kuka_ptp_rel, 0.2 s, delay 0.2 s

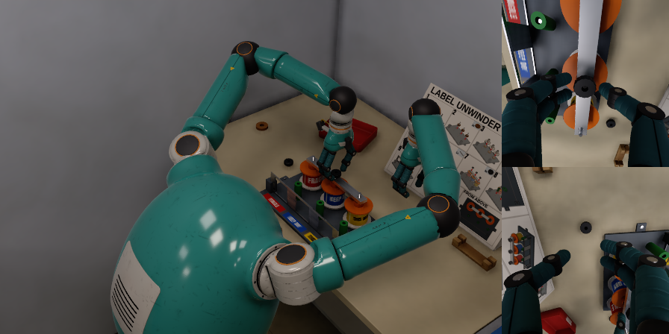R joints 120 45 -69 77 99 -101 -122, 563 -68 1004, 1 1 -100, -100 -4 -1, 38, tips 0 -28 145, 12 27 147, -12 27 146. L joints 135 63 -93 110 -67 82 76, 454 113 981, 0 1 -100, 100 8 0, 34, tips 0 26 145, 12 -25 147, -12 -25 146. Torso joints 400. Base. Camera -437 -959 2104, 39 68 -63, 86 -51 -2

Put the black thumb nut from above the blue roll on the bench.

R: PTP_REL {A1 0.20, A2 0.04, A3 0.06, A4 0.04, A5 0.04, A6 -0.12, A7 0.07}
R: GRIP(37.5)
L: PTP_REL {A1 -1.08, A2 0.08, A3 1.75, A4 0.06, A5 -0.54, A6 1.18, A7 -25.29}
L: GRIP(34.3)
SET_torso({t1 -0.9})
